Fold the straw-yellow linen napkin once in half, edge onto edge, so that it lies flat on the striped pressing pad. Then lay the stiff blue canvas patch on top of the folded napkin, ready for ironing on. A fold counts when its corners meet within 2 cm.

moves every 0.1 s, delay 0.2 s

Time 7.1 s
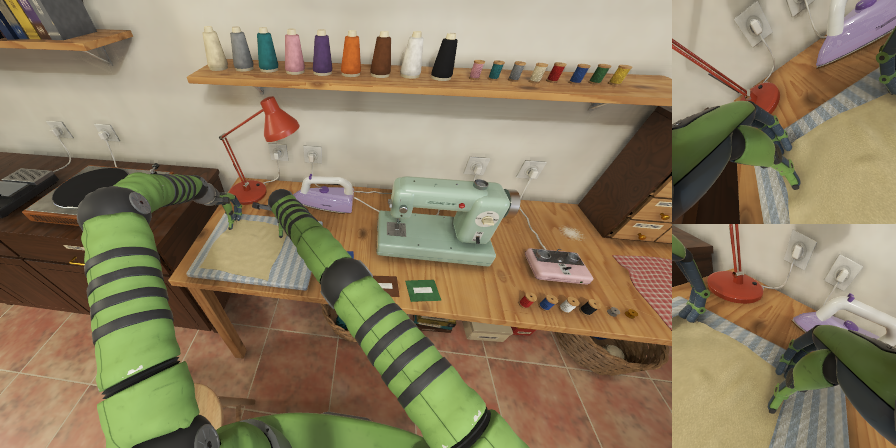C544 R448684435484599499508502600036t515515646i523566644m506566644e506614328 L398684445501600494481494402036t515485646i523434644m506434644e402581341

R501502498 L501503499
R501502498
R501502498 L501501499
R502502498 L501502498
R502503498 L501503498
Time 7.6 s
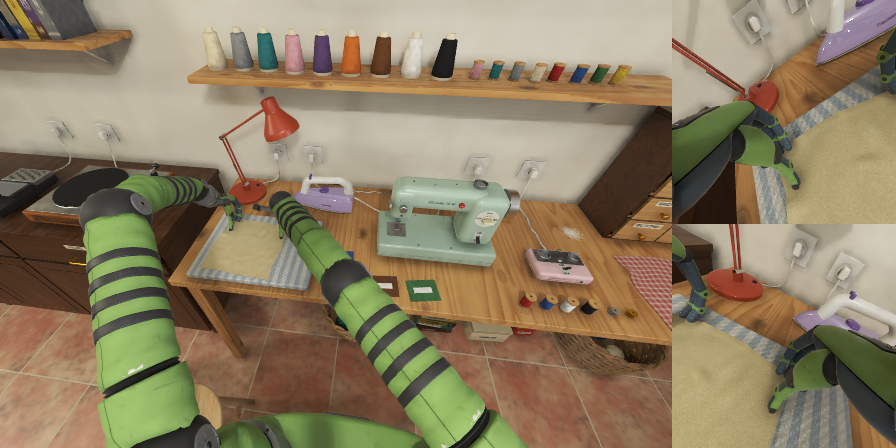C544 R448686435484599499508502600036t515515646i523566644m506566644e506615328 L398686445501600494481494402036t515485646i523434643m506434643e401582342

R501499498 L501499499
Li501499501
Lm500499501
hold
L501499498i500499501m501499501
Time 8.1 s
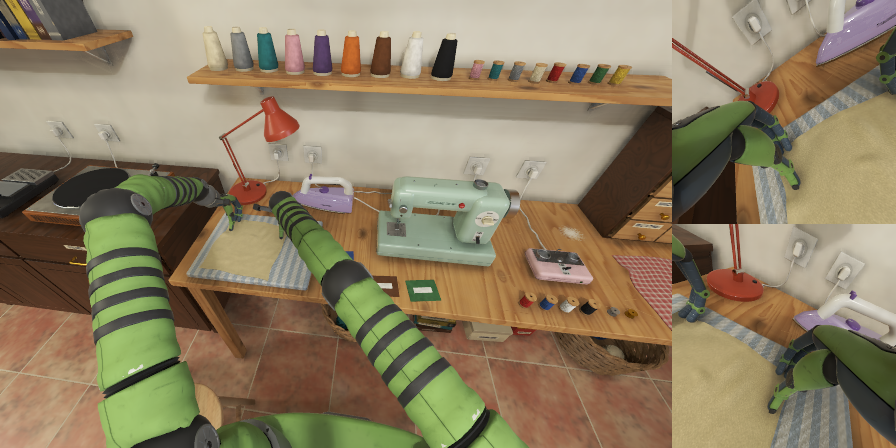C544 R448686435484599499508502600036t515515646i523566644m506566643e506616328 L398686446501600494481494402036t515485646i523434644m506434643e401582342

hold
Rm500501501
L501500498m500499500
R501501498 L501501498i500499500
L501502498
R501502498
hold
Rt500501500m501501501 L501502498m499500500
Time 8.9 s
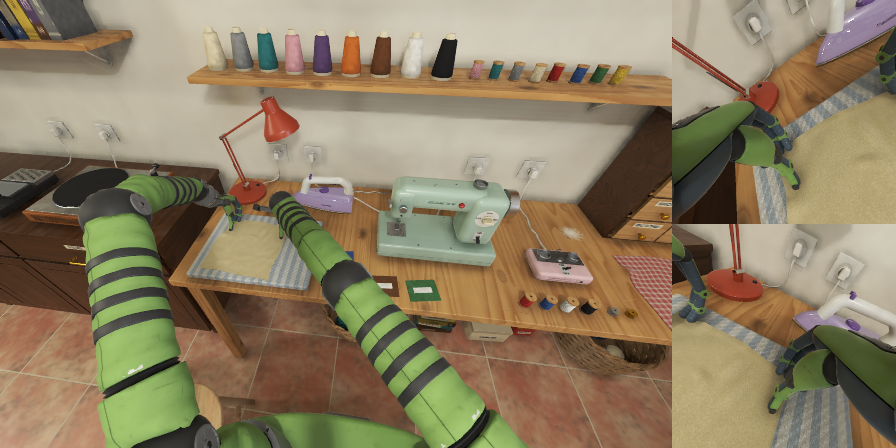C544 R448686435484599499508502600036t515515646i523566644m506566644e506617328 L398686445501600494481494402036t515485646i523434644m507433644e401582342

hold
hold
Rt500504500i500495500m500497501 Lt500496500i500503500m500504500
R501503498t500505500i500494500m500495500 Lt500495500i500505500m500505500
Rt500505500i500494500 L501503498t500495500
R502502497t500505500i500494500m500495500 Lt500495500i500505500m500505500
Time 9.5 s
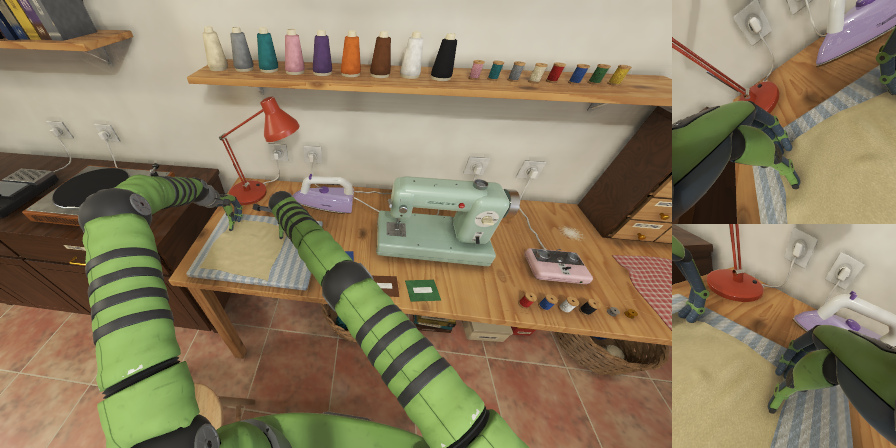C544 R450686433484599499509502600033t515517647i523564644m507565644e506618325 L400686443501600494480495402033t515483647i523435644m506435644e402583340

Rt500505500i500494500m499495500 Lt500495500i500505500m500505500
R502502498t500505500i500494500m499495500 Lt500495500i500505500m500505500
Rt500505500i500494500m500495500 L501502499t499500500i500505500m500505500
R502503499t500505500i500494500m500495500 L501502499i500505500m500505500
Rt500501500i500494499m500495500 Li500505500m500505500
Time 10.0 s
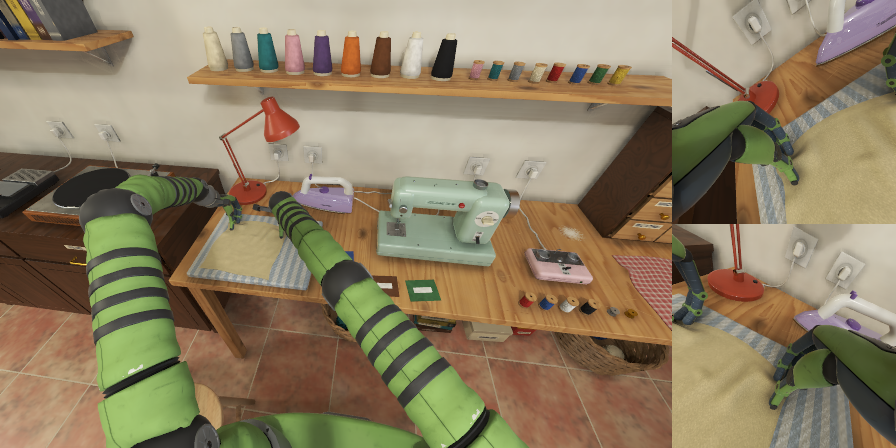C544 R450686432484599499509502600021t515520647i523555644m506558643e506617325 L400686443501600494480494402023t515480647i523441644m506442644e402583340

Ri500494499m500495500 Li500505500m500505500
Ri500494500m500495500 Li500505500m500505500
Ri500495500m500495500 Li500505500m500505500
Ri500495500m500495500 Li500505500m500505500
Ri499496500m500495500 Li500505500m500505500
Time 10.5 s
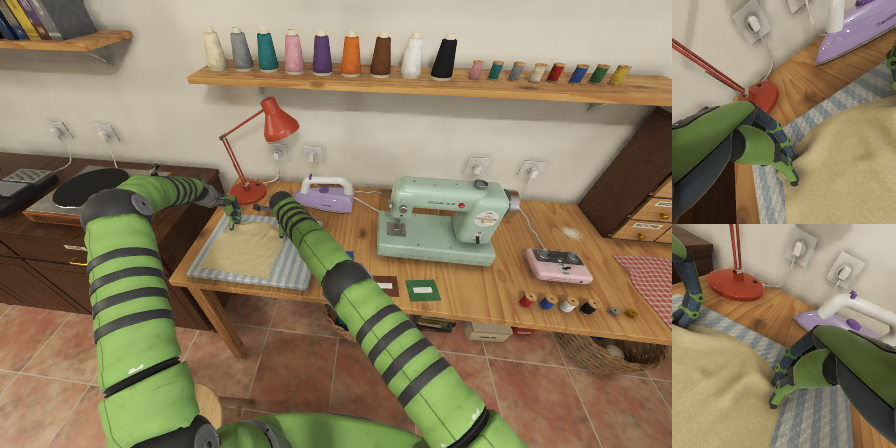C544 R450686432484599499509503600012t515521647i524546644m506550644e506617325 L400686443501600494480494402016t515481647i523449644m506450644e402583340

Rm500495500 Li500505500m500505500
Rm500495500 Li500505500m500505500
Rt500504500i499497498m500500499 Lt500497500i499501499m500500499
Rt500508500i499494497m500500499 Lt500492500i499503498m500501499
Rt500511501i498493497m500500499 Lt501488500i498504497m500501498
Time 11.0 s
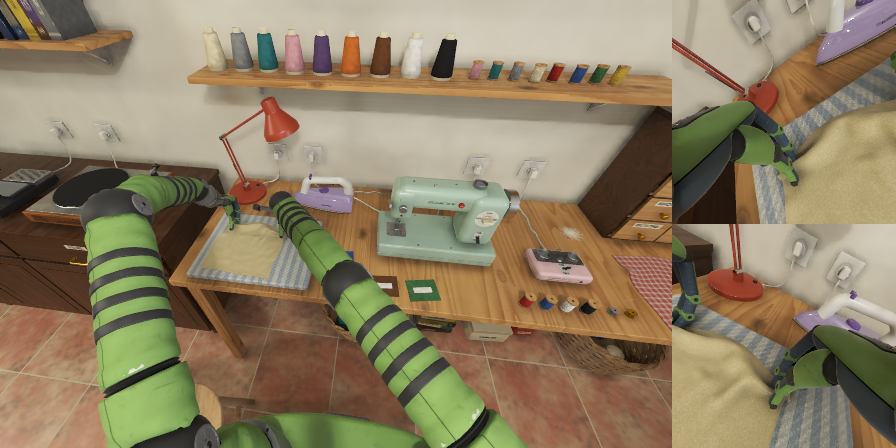C544 R450686433484599499509503600006t515520647i523542645m506542644e507618325 L400686443501600493480494402008t515481647i523457644m506458644e402583340

Rt500511500
Li499503499m500502499
Lt500492500m500502500
R502502499
Rt501509500m500498500 Lt500491500i499504499
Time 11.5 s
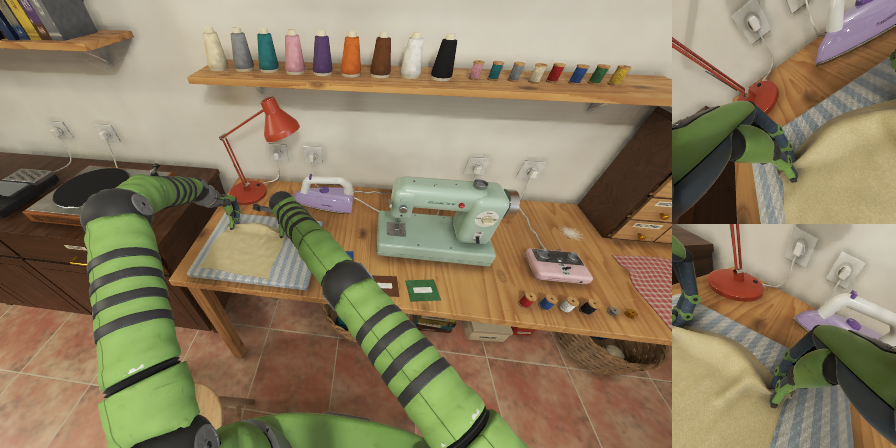C544 R450686432484599499509503600004t515522647i523541645m506542643e507618325 L400686443501600493480494402002t515476646i522459642m506459642e402583340

Rt500509500 Lm500502500
R502500499t501515500i497493496m500497499 L501500499t501485500i498507497m500503499
R502498499t501519500i497491495m500496498 L501497499t501481500i498509496m500505498
R501494498501500500500 L501494498
R501490496502500499500t501519499i497490494 L500489496502500500500t501481499
R500485494504499499500m499496498 L500485494503500499500t501481499i496509495
R500483492505498499500 L499483492505500499500
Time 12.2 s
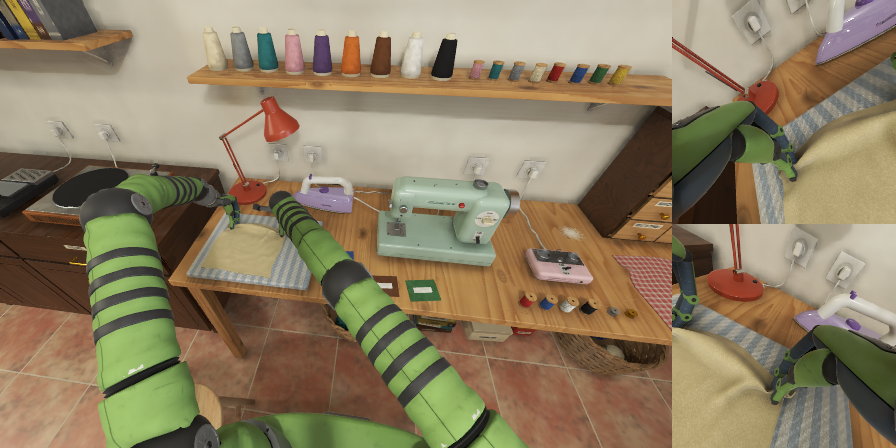C544 R450686432484599499509503600000t515527647i523539644m506540643e506616325 L400686443501600493480494402000t514474647i523460643m506460643e402582340

R500482489506498499500 L499483490506500499500i496510495
R500483487506498499500 L499484489506500499500
R499483486507497499500 L498483487507500499500
R499484485508497499500 L498483485507500498500
R498485483508497499500 L498484483508501498500
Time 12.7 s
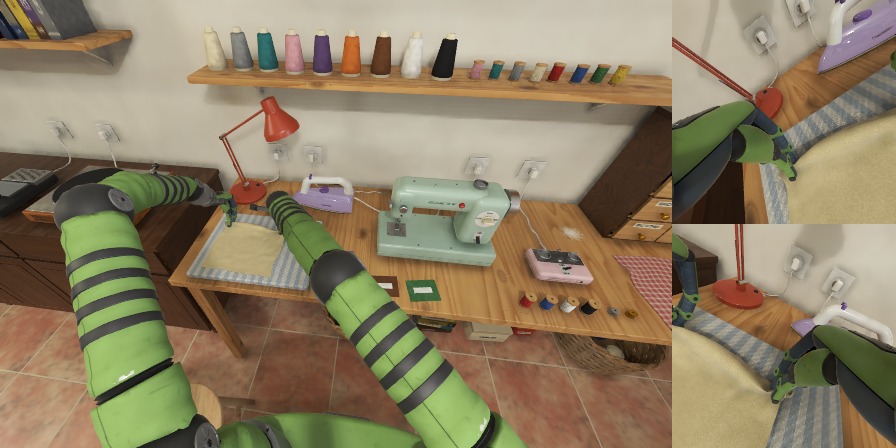C544 R448680433485599504506497600000t515528647i523540643m506541643e501601322 L398680443502600499481499402000t514474647i522460643m506460643e398576336

R498485482509497498500 L497485482508501498500
R497487481509496498500 L497487481509500498500t502481499
R497488480509496498500 L497489480509500498500
R497491479509496499500 L497490479509500498500
R497491478509497499500 L497491478509500498500
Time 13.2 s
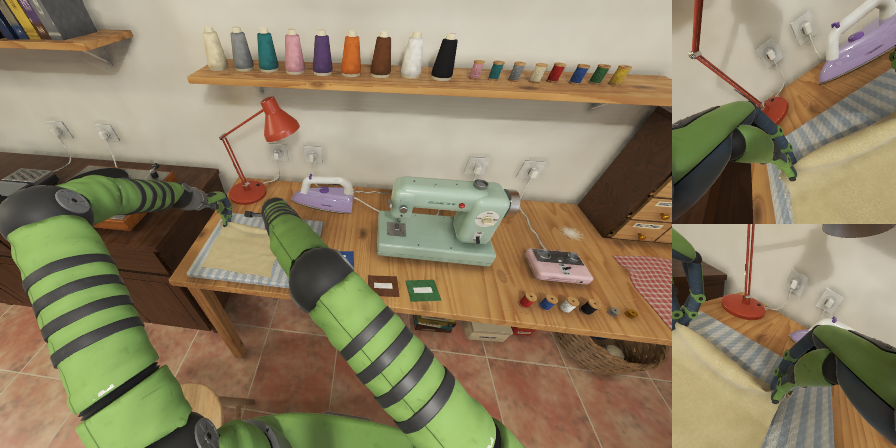C544 R447674427486598516501484599000t514528647i523539643m506541643e494588311 L397674437505599511480511403000t514474647i522460643m506460643e389570326

R497494478509497499500 L497493478509500498500
R497495479509497499500 L497496478509500498500
R498497484507497499500 L497497483507500498500
hold
R501499496
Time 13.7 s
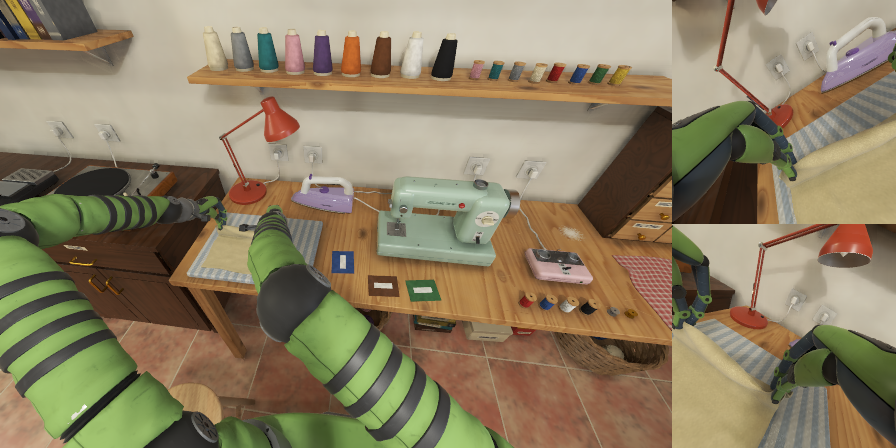C544 R447671416487595528497471596000t514528647i523539643m506541643e486583295 L397671427507597524480525405000t514474647i522460643m506460643e377571311

hold
hold
hold
hold
hold
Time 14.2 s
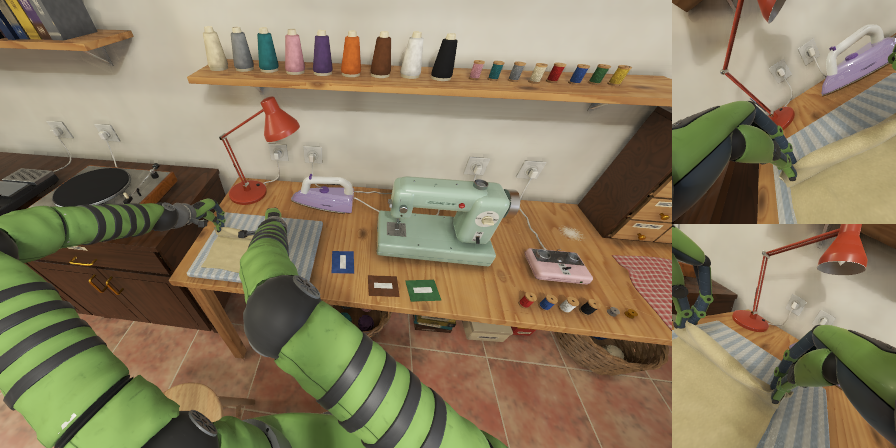C544 R447671414487594531495468595000t514528647i523539643m506541643e484583292 L397671425508596527480528406000t514474647i522460643m506460643e373573307

R500499499500500501500
hold
hold
Ri496491495
hold
Rm500495498
Ri497490495
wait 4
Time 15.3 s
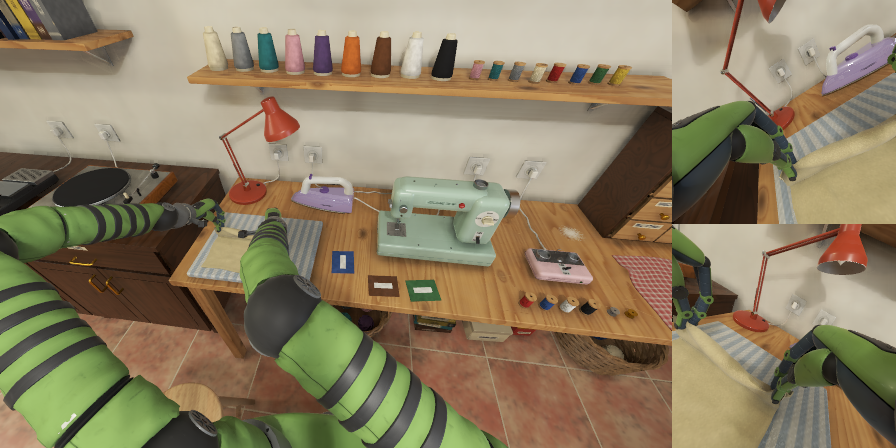C544 R446671414486594531495468595000t514528647i523540644m506541643e484583292 L397671425509596527480528406000t514474647i522460643m506460643e373573307

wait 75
Re497505498
hold
hold
hold
R499498493502499500500 L500498493502500500500
R497497487504498500500 L500497488505500500500
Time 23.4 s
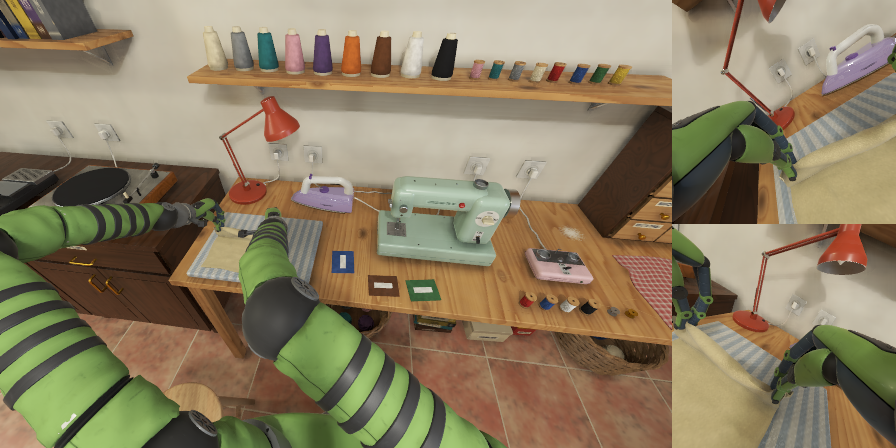C544 R446671414486594531495468595000t514528647i523540644m506541643e483584291 L397671425509596527480528406000t514474647i522460643m506460643e373572307

R496498482506497500500 L499498482506500499500
R496500480506497500500e490498481 L498500480507500499500
R498504479507498499500e489500481 L498503480507500499500
R498505478507499500500e488502479 L497506479507500499500
R498507478507499499500 L497506479507500498500
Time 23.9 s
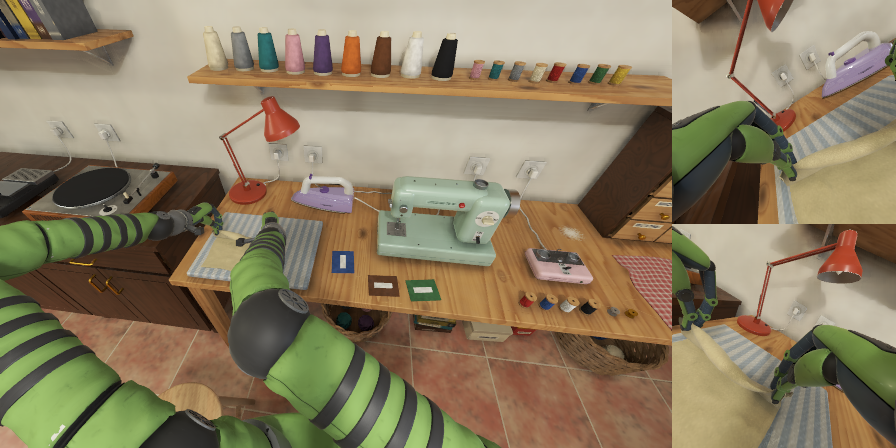C544 R445671409485592536492463592000t514528647i523540644m506541643e481583286 L396671420509594533480534408000t514474647i522460643m506460643e367575301

R498508478507500500500 L497508479507500498500
R498509479507500500500 L498508480507500498500
R497509480507500500500 L498508482507500499500
R498509482507500500500 L498509483506500499500
R498510484506500500500 L498510484506500499500
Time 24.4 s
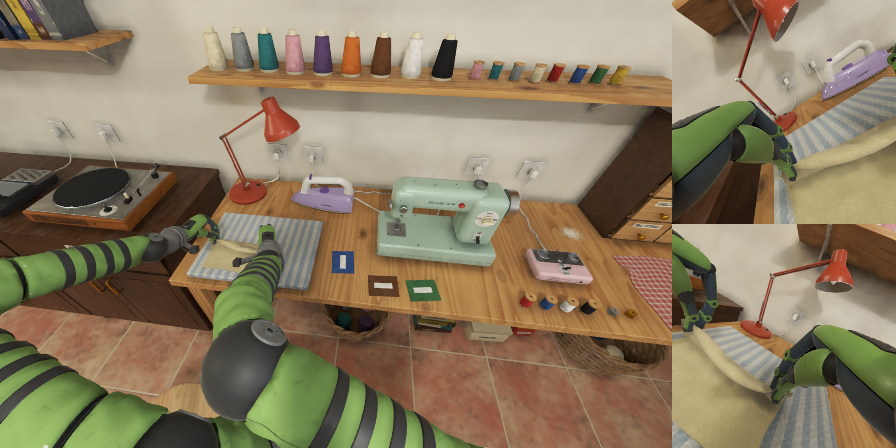C544 R444674401485588545492454588000t514528647i523540644m506541643e475585277 L395674412511590542482544412000t514474647i522460643m506460643e357586290

R498510485506500500500 L499510484506500499500
R499510485505500500500e490517483 L499510485505500499500
R499510487e493513487 L499509487504500499500
R500508489503500500500e496507492 L499508489
R500505493
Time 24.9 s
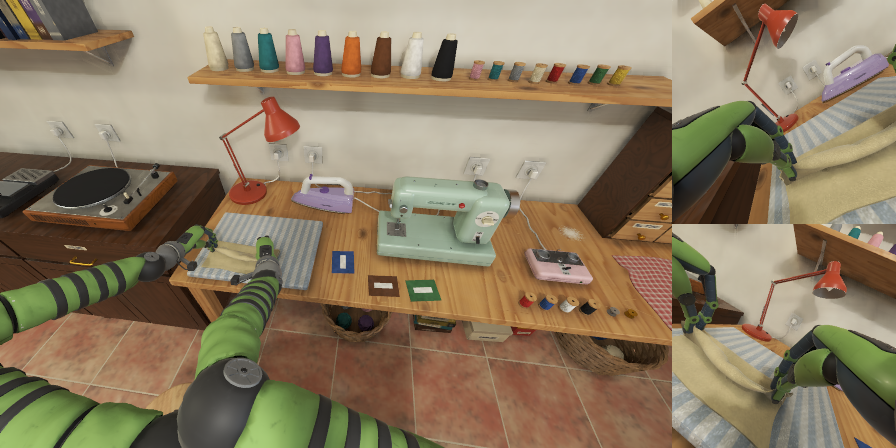C544 R442678395485584552491446584000t514528647i523540644m506541643e470592268 L394678407512586549482551416000t514474647i522460643m506460643e350599280

L500501496501500500500
R501500498 L501500498
hold
R501499499
hold
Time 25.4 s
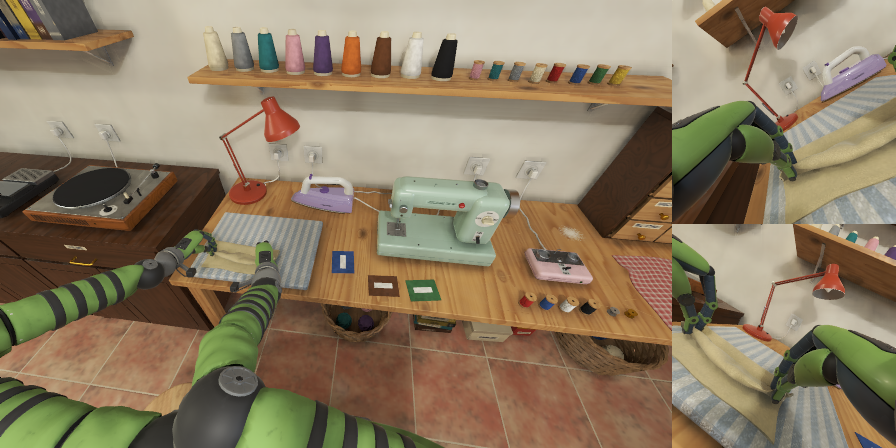C544 R442680393486583554491445583000t514528647i523540644m506541643e469594266 L393680405513585551483552417000t514474647i522460643m506460643e348604276

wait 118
R501499500496501500500 L501499500497500501500
R500500501493502499500 L501500501493500501500
R500499502488503499500 L502499503489500502500
R500500503486503498500 L502500503487500502500
R500499504484504498500 L502500504485500503500
R500501504483504498500 L501500504483500504500
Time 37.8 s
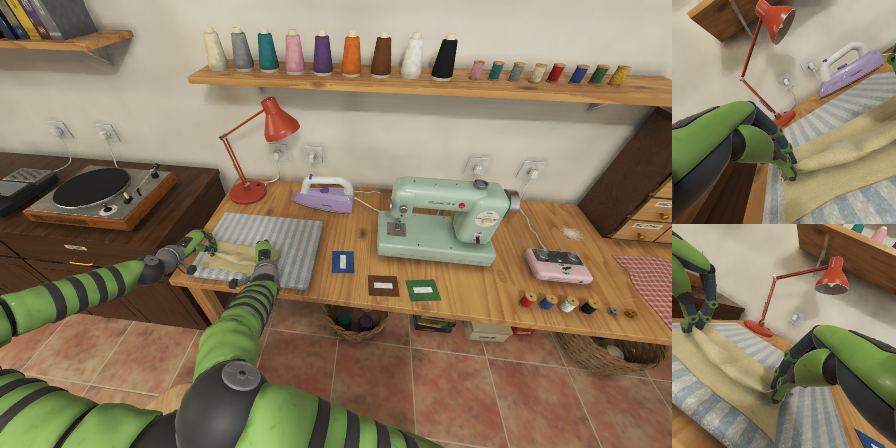C544 R442681393487587548492450586000t514528647i523540644m506541643e470592268 L394681405512588545482547414000t514474647i522460644m506460643e351597281

R500500504482504498500 L501500504482500504500
R501500505481504498500 L501500504482500504500
R500500504481504498500m499494497 L501500504482500504500
R501501504481504498500 L501500505482500504500
R501501503482504498500 L501499505483500504500
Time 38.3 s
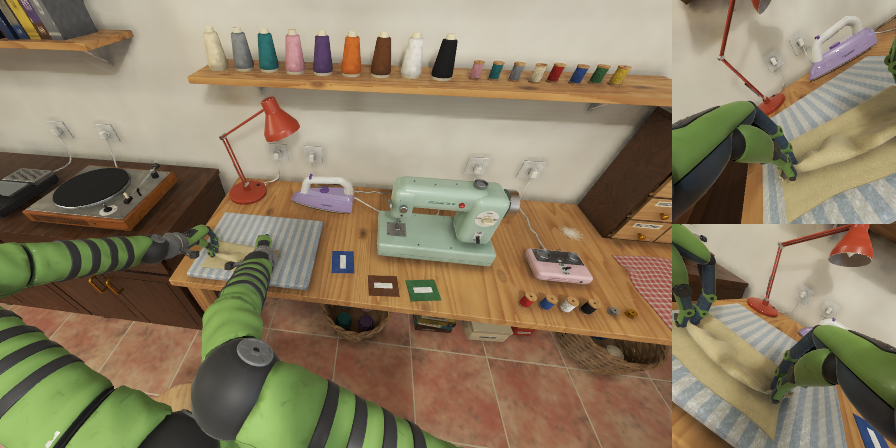C544 R442682394492596526496473596000t514528647i523540644m506541643e472590274 L394683405508597523480525405000t514474647i522460644m506460644e364576296

R501502504484504498500 L501500504485499503500
R500502503486503498500 L501500503487500503500
R500501502488503498500t502517499 L501500502489500503500
R501500501 L501499501492500502500
R501499500496501500500
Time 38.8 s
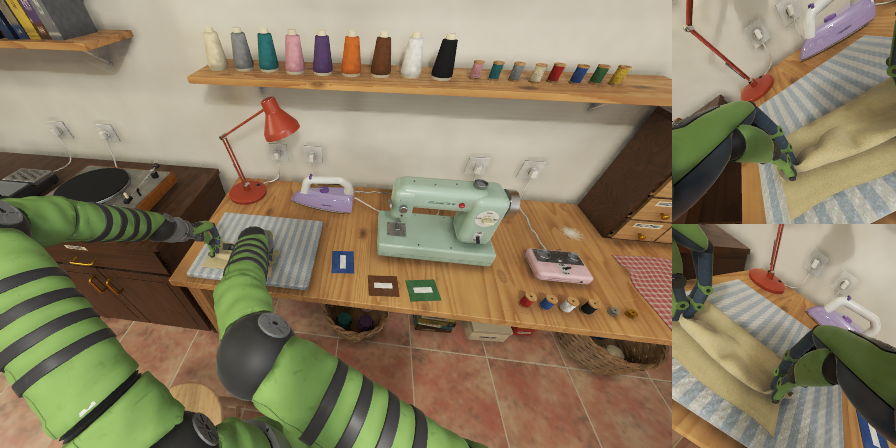C544 R442683395496600502502498600000t514528647i523540644m505541643e475593284 L394684406504600500480501402000t514473647i522460644m506460644e383563312

hold
hold
hold
hold
Rt502515499i497492495m500496497 Lt502483499i498509495m499504497
Rt501507500i499503498m501505499 Lt501492500i500498498m500494499
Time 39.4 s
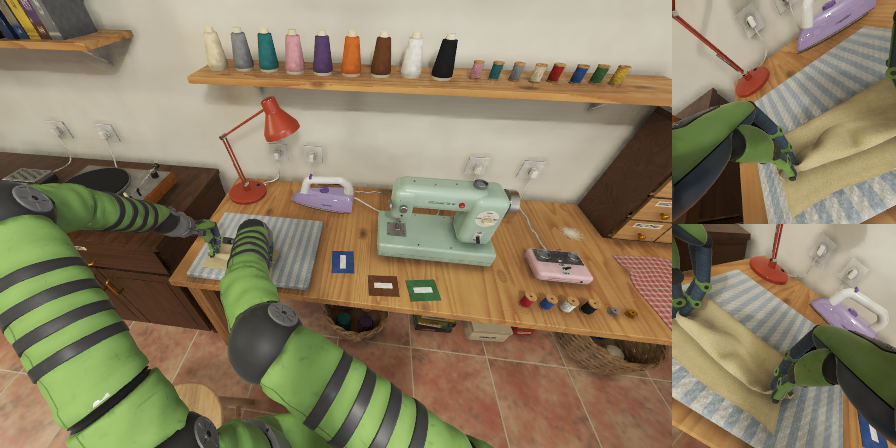C544 R442684395496600495503506600000t514528647i523540644m505541643e477594288 L394684406502600493480494402000t514473647i522460644m506460644e389562316

R501499499t501497500i502516500m501516500 Lt501502500i501485500m500485500
Rt500491500i501520500m500519500 Lt501507500i501480501m500485500
Rt500488500i500519501m500516501 Lt501511500i500482501m500483501
Rt500493500i499509501m500507501 Lt500506499i500491500m500491500
Rt500498500i499502500 Lt500502500
Li500501500
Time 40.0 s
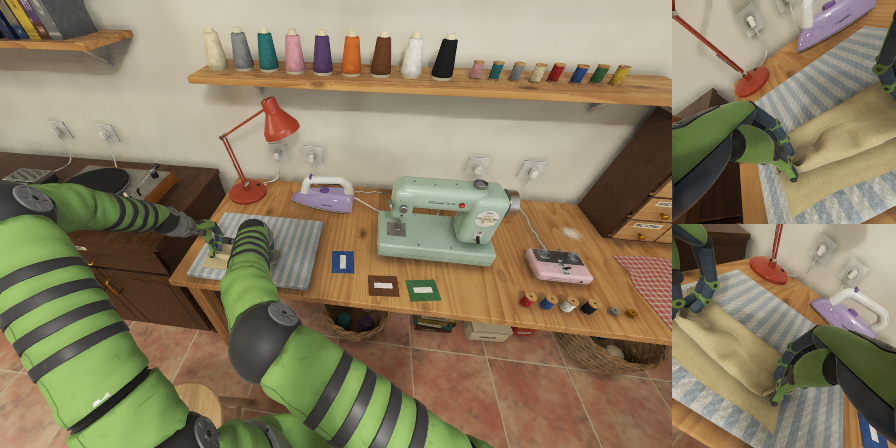C544 R442684395496600495503506600018t515524647i524557643m506558643e477594288 L394684406502600493480494402016t515476647i524443644m506445643e389562316

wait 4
R501500499 L500500499
R501502498 L500501498
R500503496 L500502497
R500502494 L500501495
R499500492 L500500493
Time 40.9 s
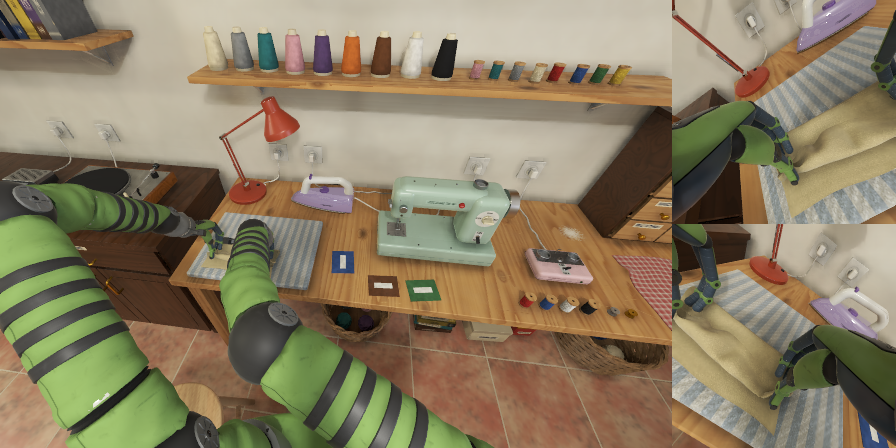C544 R442684395496600495503506600027t515520647i523562644m506562644e477594288 L393684406502600493480494402026t515479647i523439644m506438643e388562316

R499499491 L499499491
R499499490 L499499489
R499499489 L498499489
R499499489 L499499489
R499499489 L499499489
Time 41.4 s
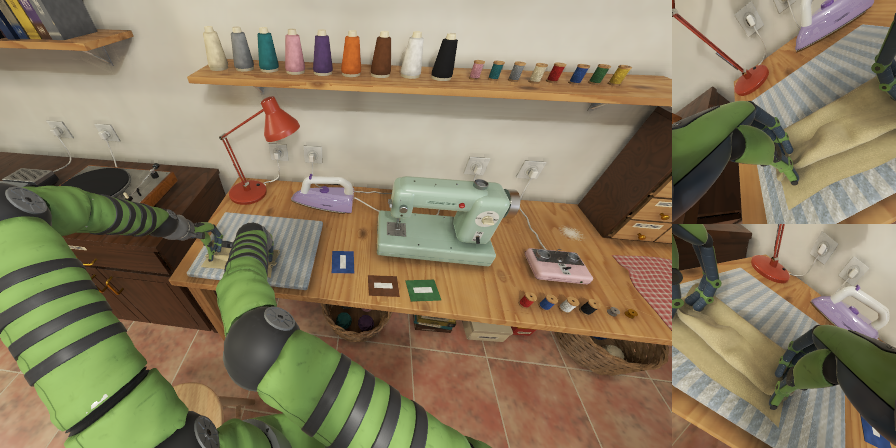C544 R441685392496600495503505600027t515520647i523562644m506562644e476593285 L393685403502600493480494402026t515479647i523439644m506438643e387561314

R499498489 L499499489
R499498489 L498498489
R499499489 L499498489
R499499490 L499498490
L500499493
